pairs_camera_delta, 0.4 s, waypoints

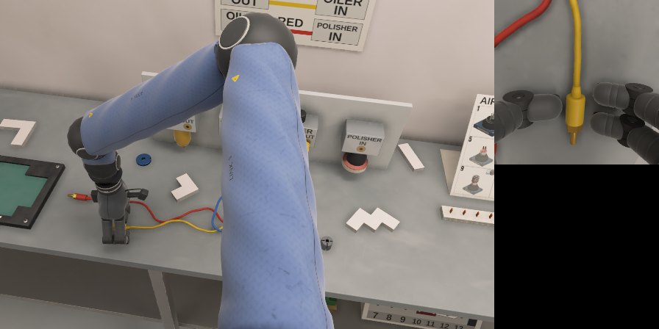R -332 170 1164, -4 67 74, 2 75 -67, 26, tips 0 -25 159, 15 24 160, -15 24 160. Base. Camera 1883, 3 -66 -75

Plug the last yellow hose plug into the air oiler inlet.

position x=+0 y=+6 z=+5 rotation rx=+0.3 ry=+0.0 rz=+0.0 grip=-6 thumb thumb_x=+0 thumb_y=+4 thumb_z=-2 index index_x=+0 index_y=-4 index_z=-2 middle middle_x=+0 middle_y=-4 middle_z=-1 | base forward=+0 left=+0 turn_left=+0.0
